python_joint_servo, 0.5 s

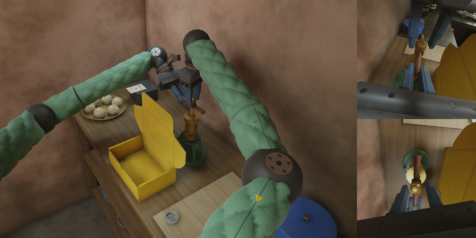R joints 100 1 -83 62 95 -101 -33, 884 199 272, 0 0 -100, -100 -8 0, 36. L joints 73 43 -53 75 128 -89 -67, 896 254 243, -17 -85 -50, -98 19 0, 13. Torso joints 530. Base. Camera 208 -313 804, 61 52 -59, 66 -75 3
right.servo_j([1.737, 0.021, -1.447, 1.074, 1.650, -1.755, -0.577])
right.gripper.move(0.036)
left.servo_j([1.274, 0.754, -0.930, 1.310, 2.230, -1.555, -1.162])
left.gripper.move(0.013)
torso.move(0.530)
base.move(0.000, 0.000, 0.000)

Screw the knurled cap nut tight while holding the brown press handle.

right.servo_j([1.720, 0.019, -1.421, 1.074, 1.624, -1.769, -1.630])
left.servo_j([1.275, 0.756, -0.930, 1.308, 2.229, -1.558, -1.165])
left.gripper.move(0.000)
torso.move(0.531)
